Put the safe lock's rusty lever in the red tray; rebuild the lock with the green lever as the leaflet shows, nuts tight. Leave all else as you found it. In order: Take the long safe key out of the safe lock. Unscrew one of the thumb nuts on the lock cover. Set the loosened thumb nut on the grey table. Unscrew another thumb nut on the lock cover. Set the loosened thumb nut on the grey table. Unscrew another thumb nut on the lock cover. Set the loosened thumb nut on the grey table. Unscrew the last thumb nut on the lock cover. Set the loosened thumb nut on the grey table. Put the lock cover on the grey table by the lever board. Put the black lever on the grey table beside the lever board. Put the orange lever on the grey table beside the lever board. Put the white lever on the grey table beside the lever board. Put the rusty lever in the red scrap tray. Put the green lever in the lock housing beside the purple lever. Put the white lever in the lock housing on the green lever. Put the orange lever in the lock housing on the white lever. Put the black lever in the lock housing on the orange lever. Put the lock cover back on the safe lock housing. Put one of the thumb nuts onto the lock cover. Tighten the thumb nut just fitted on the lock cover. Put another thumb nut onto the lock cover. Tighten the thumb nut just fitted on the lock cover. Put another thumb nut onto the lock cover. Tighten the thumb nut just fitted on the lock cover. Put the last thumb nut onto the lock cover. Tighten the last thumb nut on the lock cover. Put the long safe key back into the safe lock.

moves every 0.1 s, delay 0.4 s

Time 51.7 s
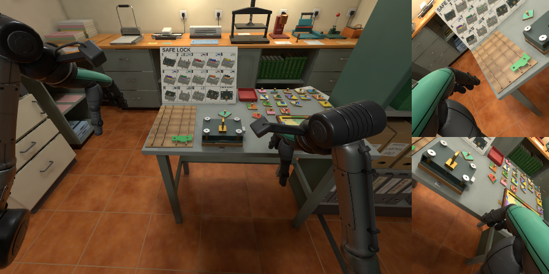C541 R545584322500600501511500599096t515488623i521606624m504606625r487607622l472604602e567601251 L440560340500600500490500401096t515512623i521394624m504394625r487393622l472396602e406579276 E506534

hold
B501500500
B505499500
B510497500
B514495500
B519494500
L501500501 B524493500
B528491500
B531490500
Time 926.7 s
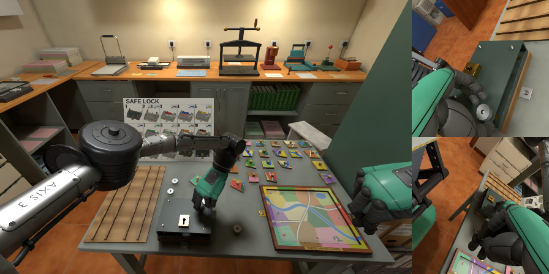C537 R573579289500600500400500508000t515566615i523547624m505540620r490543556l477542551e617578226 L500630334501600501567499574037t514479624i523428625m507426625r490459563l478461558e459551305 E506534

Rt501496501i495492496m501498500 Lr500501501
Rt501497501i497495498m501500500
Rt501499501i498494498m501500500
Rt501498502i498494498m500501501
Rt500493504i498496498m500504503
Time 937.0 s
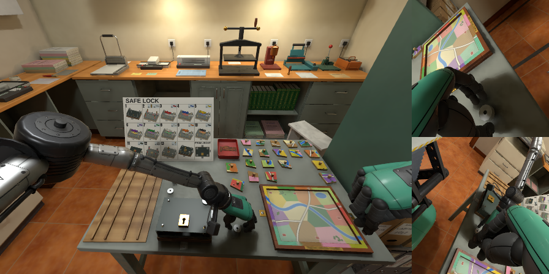C537 R573579289500600500400500508000t516563616i524550626m505539620r490541563l479540557e617577226 L526644319500600500400500501036t515478624i523427625m506428625r490460566l479461560e435548306 E506534

Rt500487506m501508504
Rt500488506i498496498r500500499l500500499
Rt500489505m501507504r500501498
Rl500500498
Rt500488506
Rt500489506r500500499
hold
Rt500487506m501508504
Rt500486506i499497498
Rt500487506r500500501l501500501
Rt500488506
Rt500487507
Rt500486507
Rt499485507i498498499m501509505
Rt499484507i498499499r500500501l500500501
Rt499485507
Rt500487506i498497498m501508504
Rt500489506i498496498m501507504r500500499
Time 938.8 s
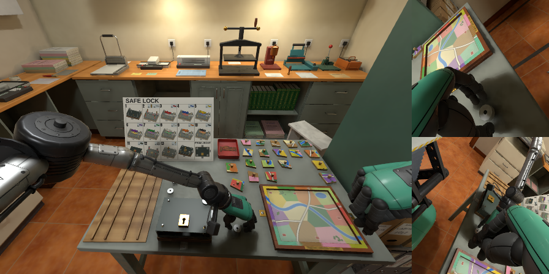C537 R573579289500600500400500508000t516563616i524550626m505539620r490541562l479540556e617577226 L526644319500600500400500501036t515478624i523427625m506428625r490460566l479461560e435548306 E506534

Rt500489505i498495498l500500499
Rr500500498 Lm500501500
Rt500488506i499496498l500500499 L499501499
Rt500489505 L498502499t501495500i500502500m500502500r500500499l500500499
Rt500488506m501508504l500500499 Lt500497500m500503500r500500501l501500500
Rt499485507i499498499m501509504r500500501l501500500 Lt500496500i500504500m500505500r500500501
Rl501500501 Lt500497500i500504500m500505500
Ri498498499r500500502 Lt500497500i500504500m500505500
Rt500487507l500500501 Lt500497500i500504500m500505500
Rt500487506m501508504 Lt500497500i500504500m500505500
Rt500489505i498496498m501507504r500500499l500500499 Lt500497500i500504500m500505500
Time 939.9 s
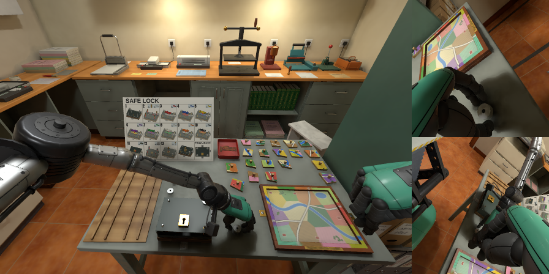C537 R573579289500600500400500508000t516563616i525549625m505539619r490541561l479540555e617577226 L525644319500600500400500501028t515474624i523431625m506433625r490460566l479461560e435548306 E506534

Lt500501500i500504500m500499500
Rt500491505i498495498m501506504r500500498 L500500499i500504500
Rl500500499 Lt500497499i500500499m500503499
Rt500490506i498496498m501507504 Lt501491498i500501499m500506498r500500498l500500498
Rt500487506i499497498m501508504 Lt501492499m500505499r500500497
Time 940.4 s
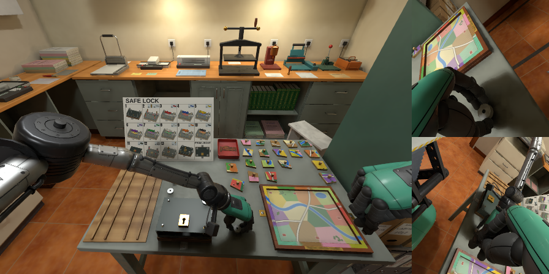C537 R573579289500600500400500508000t516563615i524549625m505539619r490541562l479540556e617577226 L525644319500600500400500501020t515472624i523436625m506438626r490460566l479461560e435548306 E506534

Rt500486507i499498499m501509504 Lr500500497l500500497
Rr500500501l500500501 L500499500t500493498i499503499r500500497
Rt499485507m501509505r500500502l500500502 L500497500t500492498m500504498r500500497l500500498
Rt500486507 L500494500t500491498i499504499m500505498r500500497l500500498
L500492500500499500500r500500497l500499498
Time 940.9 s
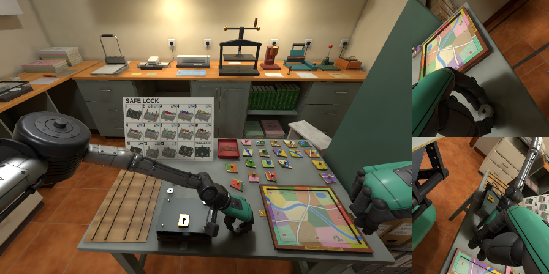C537 R573579289500600500400500508000t516563616i524549625m505539620r490541561l479540555e617577226 L525644319500600500400500501018t516471624i524437625m506439625r490460564l479461558e435548306 E506534

Rt499485507i499498499 L500492500500498500500l501499498
Rt499483507i499499499m501509504r500500501 L500492500500496500500i500504499m500505498r500499497l500499498
Rl501499501 L500492500500493500500l500499498
Rt499484507m501509505r500500501 L500492500500490500500l500499498e504484501
Rt500487506i498497498m501508504 L500492500500488500500t500490497m500506498r500499498e495495499
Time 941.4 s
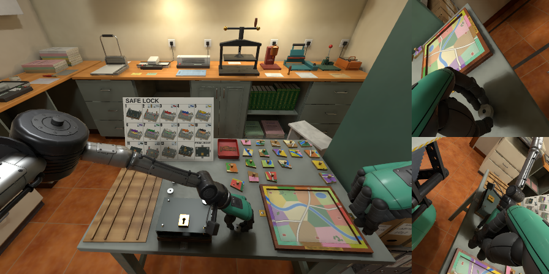C537 R573579289500600500400500508000t516563616i525550626m505539620r490541563l478540557e617577226 L525642319500600500400500500018t516470624i523437625m506439625r490460560l479460554e434545306 E506534

Rr500500499l500500499 L500491499500488500500l500499499e486508497
Rm501508504 L500491499500488500500r499499499
Rt500489506i498496498m501507504l500501499 L500491500500487500500i499505499r499498499
Rr499500498l500501499 L500491500500487500500
Rl500501499 L500491500500487500500t500490497
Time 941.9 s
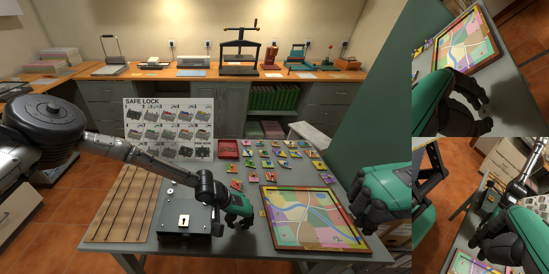C537 R573579289500600500400500508000t516563616i524550625m505539619r490541564l479539558e617578226 L525639319500600500401500484017t516470624i524437625m506439626r490459557l479459552e433542306 E506534

Rt500486507i499498499m501508505l500500499 L500490500500488500500t500489497
Rm501509505r500500501 L500491499500488500500
Rt499484507l500499501 L500491500500488500500m500507497
Rt499483507i499499499m501510504r500500502 L500491500500488500500
Rr500500502l501500502 L500490500500488500500
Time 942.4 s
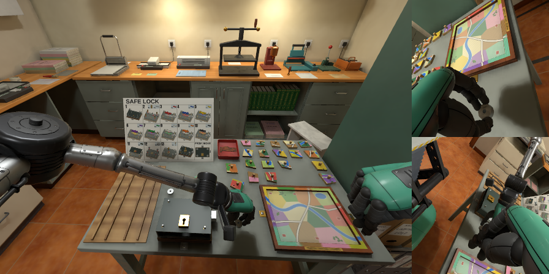C537 R573579289500600500400500508000t516563616i524550625m505539620r490541561l479540556e617578225 L525634319499600500408500462017t516470624i524437625m506439626r490457556l478458551e427548304 E506534

Rt499485507i498498499m501509505 L500491499500488500500
Rt500488506i498496498m501507504r500501500l501500500 L500492500501487500500
Rt500489506r500500498l500500499 L500492500501487500500
Rt500488506r500500498l500500498 L500491500500488500500e503500501
Rt500486507i498497499m501508505 L498492499500488500500e503499501
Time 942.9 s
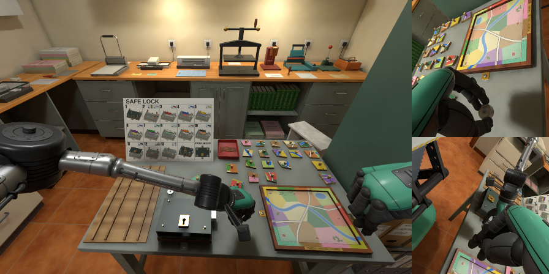C537 R573579289500600500400500508000t516563616i525550626m505539619r490540564l479539557e617578225 L525629319500600500418500443017t516470624i524437625m507439626r490457556l478458551e425551303 E506534

Rt499485507i499498499m501509505l501500500 L497493499500487500500
Rr500500501l500500501 L495496498500487500500
Rl500500501 L493497498500486500500
Rt499483507i499499499m501510504r500500501l500500501 L491499498500486500500
Rr500500501l500500501 L491499498500486500500
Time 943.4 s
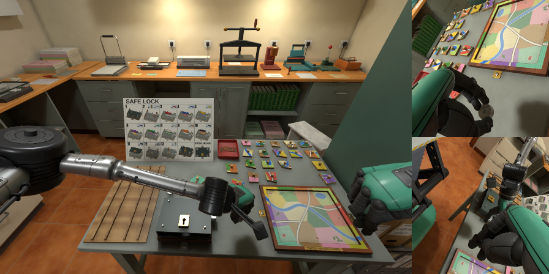C537 R573579289500600500400500508000t516563616i524550626m505539620r490541562l479540556e617578225 L524625319500600500434500425017t516470624i524437625m507439626r490457556l478458551e426552303 E506534

Rt499484507i498498499m501509505r500500501 L491498498500486501500
Rt500488506i498496498m501507504 L491498498500486501500e504502501
Rt500489506r500500499l501500499 L492499497500486500500e504502501
Rt500488506r500500498l501500498 L492499497500485500500e504504500
Rt499486507i498498499m501508505 L491499498500485500500e504505500
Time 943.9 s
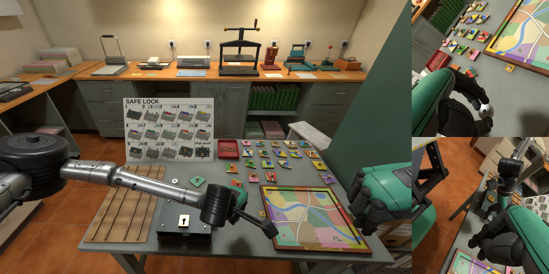C537 R573579289500600500400500508000t516563616i525550626m505539619r490541564l478539557e617578225 L520624318501600500455500411017t516470624i524437625m507439626r490457556l478458551e426556302 E506534

Rt499485507m501509505l500501500 L490499499500486501500e503504500
Rr500500501l500500501 L490499498500486501500e503505500
Rt500487506i499497499m501508504 L491498498500486500500e504504499
L491499498500486500500e504505499
Rr500500499 L491499499500486500500e505500501
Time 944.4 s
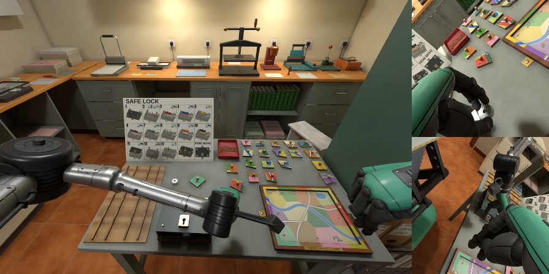C537 R573579289500600500400500508000t516563616i524550626m505539620r490540562l479540556e617578226 L516623317501600500480500402017t516470624i524437625m507439626r490457556l478458551e427557302 E506534

Rt499485507i499498499m501509504r500500499 L492500498500486500500e506499502
Rr500501500 L492499499500486500500
Rr500500501 L493499499499487501500
Ri498498499 L494500498499488501500
L495500498500488500500
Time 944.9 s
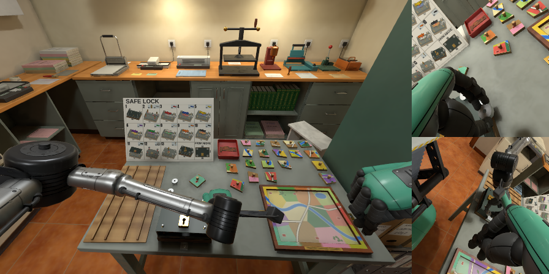C537 R573579289500600500400500508000t516563616i525550625m505539620r490540563l479540557e617578226 L511623316501600500506500400017t516470624i524437625m507439626r490457556l478458551e429558303 E506534

Rt499486507i498497499 L494500498500487500500
Rt500488506i498496498m501507504r500500499 L493500499500487500500
Rl500500499 L493500499500488500500
Rt500487506i498497498m501508504 L494500499500488500500e504503500
Rt500485506 L494501499500488500500e506498502
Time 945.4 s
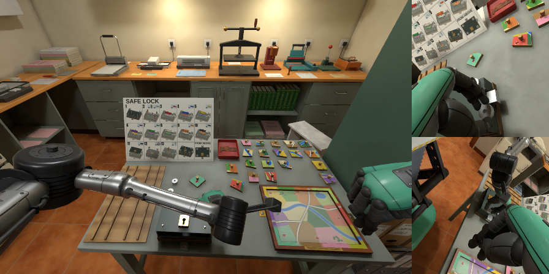C537 R573579289500600500400500508000t516563616i524550626m505539619r490540563l479540557e617578226 L507622315500600500530500404017t516470624i524437625m507439626r490457556l478458551e432562302 E506534

Rt500486506 L494501499500488501500e507493504
Rt500489505i498495498m501507504 L494500499500488500500e507491504
Rt500492504i498494497m501506503r500501499 L493500498500488500500e506490504
Rt500492505r500501498l500501499 L493500498500487500500e505490504
Rt500490505i498496498m501507504 L493499498500487500500e506490504
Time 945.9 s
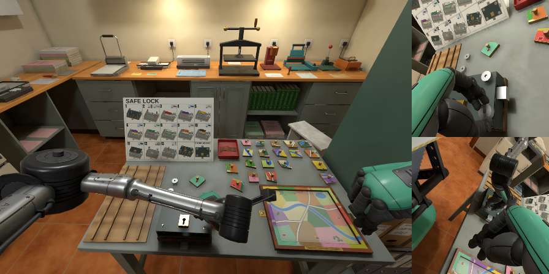C537 R573579289500600500400500508000t516563616i524550626m505539619r490540562l478540556e617578226 L504623314501600500550500414017t516470624i524437625m507439625r490457556l478458551e434562302 E506534

Rt500488506i498497498m501508504 L493499499500488500500e505490503
Rt500486507i499497499m501508505l501500500 L494501499499490501500e504492502
Rt500489506i498496498m501507504r500500501 L496501500499492500500e504494502
Rt500488506i498496498 L498503500500495500500e503496502
Rt499484507i499499499m501509505l500499501 L499505499e503497502
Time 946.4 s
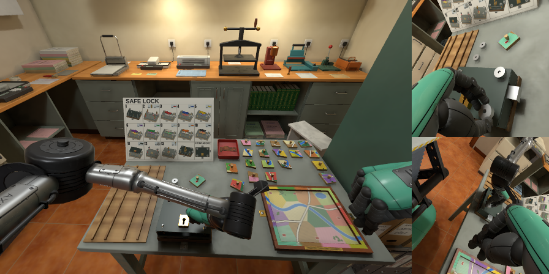C537 R573579289500600500400500508000t516563616i524549625m505539619r490541561l478540555e617577226 L500623313501600501569500427017t516470624i524437625m507439625r490457556l478458551e436557304 E506534

Rt499485507i499498499r500499501 L500506500500499500500e503498501
Rl500500501 L500507500
Rt499484507r500500502l500500501 L499505500
Rl500500501
Rl500500501
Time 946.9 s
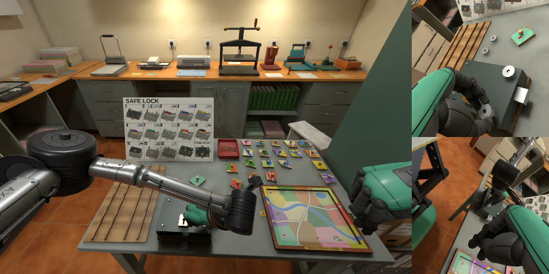C537 R573579289500600500400500508000t516563616i524550626m505539620r490541561l479540556e617577226 L499624313500600500576500435017t516470624i524437625m507439625r490457556l478458551e438554305 E506534

hold
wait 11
Lt501490498m499508497
hold
hold
hold
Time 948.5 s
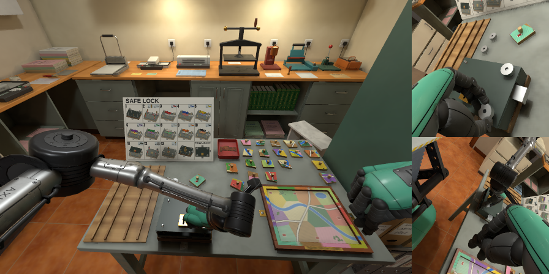C537 R573579289500600500400500508000t516563616i525550626m505539620r490541564l478540557e617577226 L499626313500600500576500435017t516470624i524437625m507439625r490457556l478458551e438555305 E506534

Lt499488497i500504499m500506497
hold
hold
hold
hold
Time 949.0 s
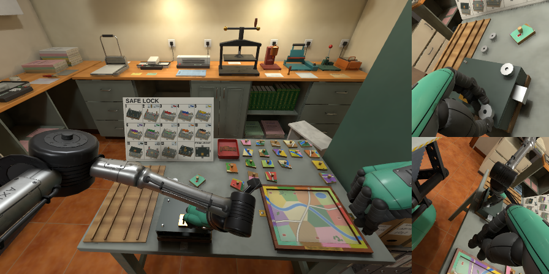C537 R573579289500600500400500508000t516563616i525550626m505539620r490541564l478540557e617577226 L499626313500600500576500435017t516471625i524438625m506440625r490457556l478458551e438555305 E506534

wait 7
L500500499
L500501499
hold
L500501500
L500502501
L500502500
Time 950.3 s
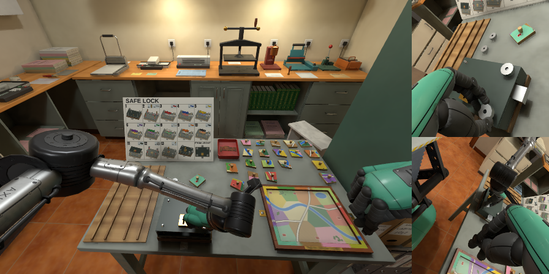C537 R573579289500600500400500508000t516563616i525550626m505539620r490541564l478540557e617577226 L499626313500600500576500435017t516471625i524438625m506440625r490457556l478458551e438555305 E506534

L500502500
hold
L500502500
hold
L501501500
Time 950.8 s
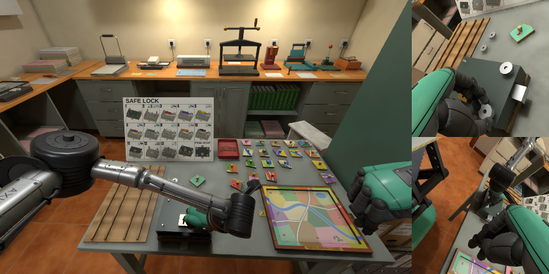C537 R573579289500600500400500508000t516563616i525550626m505539620r490541564l478540557e617577226 L499628313500600500576500435017t516471625i524438625m506440625r490457556l478458551e438556305 E506534

hold
hold
hold
hold
hold
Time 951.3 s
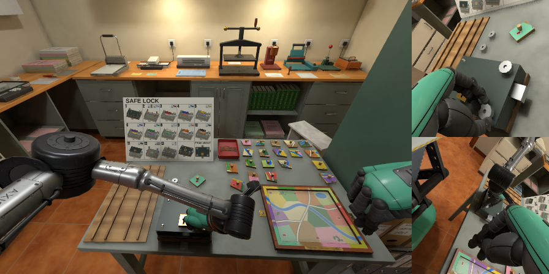C537 R573579289500600500400500508000t516563616i525550626m505539620r490541564l478540557e618577226 L499628313500600500576500435017t515470624i524437625m506439625r490457556l478458551e438556305 E506534

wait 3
L501500500500508500500
L501500500500517500500
L501500500500526500500t501489497e488485501
L501500500500533500500e484480501
L500500500500537500500e479479500
L500500500500537500500e476480498
L500500500500537500500e475480496
L500500500500537500500e474480494
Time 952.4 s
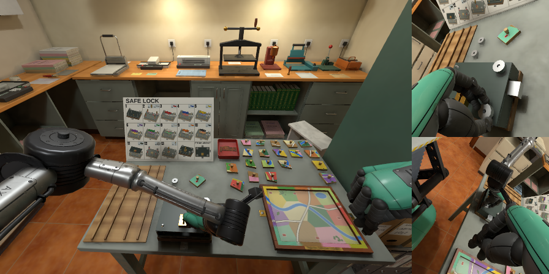C537 R573579289500600500400500508000t516563616i525550626m505539620r490541564l478540557e617578226 L499629313500600500556500417017t515470624i524437625m506439625r490457556l478458551e434551305 E506534

L500501500500537499500e473482493
L500501500500537499500e473484491
L501501500500537500500e469495487
L501500500500537500500e467502483
L500501500500537500500e471502484
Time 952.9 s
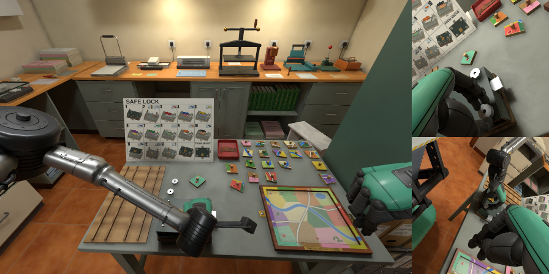C537 R573580289500600500400500508000t516563616i525550626m505539620r490541564l478540557e617578226 L498629313500600500491500400017t516470624i524437625m506440625r490457556l478458551e421541303 E506534

L500501500500537499500e478500487
L500501500499537500500e486496492
L500501500499535500500e497489498
L501501500500527499500e505485503
L501500499500519499500e512482506
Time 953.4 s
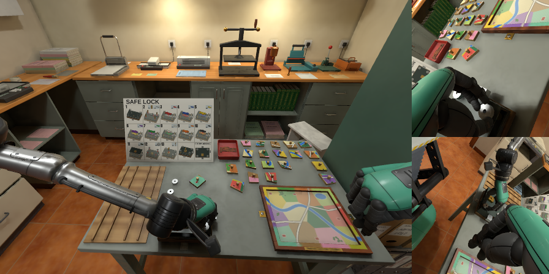C537 R573580289500600500400500508000t516563616i525550626m505539620r490541564l478540557e617578226 L499629314499600501430500429017t516470624i524437625m506440625r490457556l478458551e407539296 E506534

L501501499499514500500m500505498e517478508
L501501499499513500500
L501501498499513500500e532467510
L500501500500512501500
Re500498499 L499501501501510501500e512491503
